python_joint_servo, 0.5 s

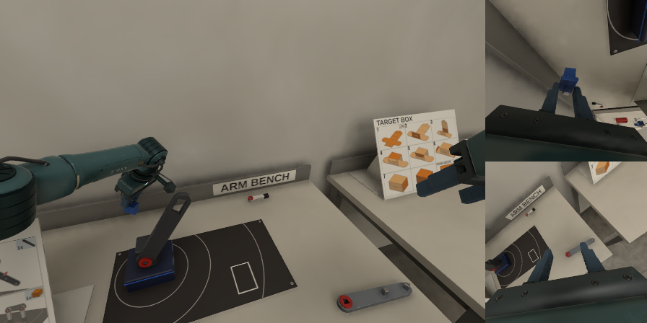R joints 70 75 -31 135 86 -101 -118, 381 -298 343, 57 3 -82, -11 -99 -11, 53. L joints 89 22 -110 46 -108 83 97, 645 339 106, 12 52 -85, -93 35 9, 27. Torso joints 412. Base. Head 0 30. Camera 120 0 545, 87 0 -50, 0 -100 0
right.servo_j([1.228, 1.313, -0.543, 2.360, 1.505, -1.762, -2.059])
right.gripper.move(0.053)
left.servo_j([1.553, 0.377, -1.917, 0.804, -1.892, 1.443, 1.695])
left.gripper.move(0.027)
torso.move(0.412)
base.move(0.000, 0.000, 0.000)
head.move(0.002, 0.524)

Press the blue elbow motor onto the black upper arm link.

left.servo_j([1.589, 0.301, -1.929, 0.738, -1.849, 1.539, 1.304])
left.gripper.move(0.000)
